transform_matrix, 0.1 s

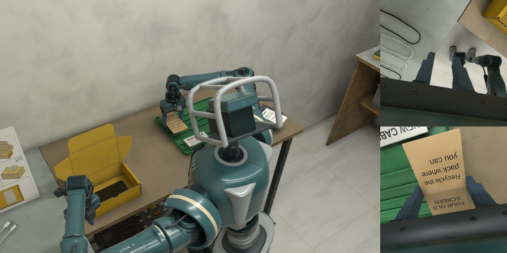R 466 -388 83, 0 -1 -100, 47 88 -1, 75. L 393 287 133, 0 0 -100, -13 -99 0, 32. Base. Camera -241 811 1274, 34 -67 -66, -87 -49 5
right matrix: -0.882 0.472 -0.001 0.466 0.472 0.882 -0.005 -0.388 -0.002 -0.005 -1.000 0.083; gripper: 0.075
left matrix: 0.992 -0.125 0.000 0.393 -0.125 -0.992 0.003 0.287 0.000 -0.003 -1.000 0.133; gripper: 0.032
base: 0.000 0.000 0.000

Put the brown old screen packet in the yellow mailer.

right matrix: -0.979 0.202 0.001 0.448 0.202 0.979 -0.005 -0.354 -0.002 -0.005 -1.000 0.089; gripper: 0.066
